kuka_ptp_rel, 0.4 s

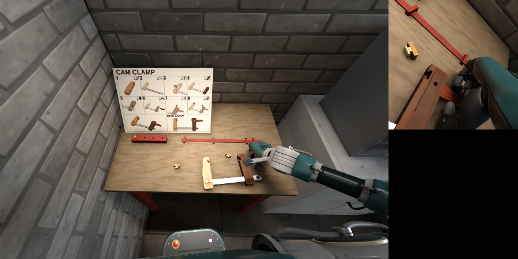R joints 5 73 -44 119 20 -47 63, 399 -287 16, -5 -2 -100, 100 0 -5, 18, tips 18 24 107, 17 70 108, 6 43 74, -9 40 65, -21 38 58. Torso joints 796. Base. Head -5 55. Camera 123 -11 676, 57 -4 -82, -8 -100 0

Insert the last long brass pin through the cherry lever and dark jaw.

PTP_REL {A1 5.42, A2 -3.06, A3 -0.35, A4 4.32, A5 3.40, A6 -7.87, A7 -3.68}
GRIP(17.9)
SET_thumb({thumb_x -1.1, thumb_y -0.1, thumb_z 0.0})
SET_little({little_x -0.2, little_y 1.0, little_z 0.8})
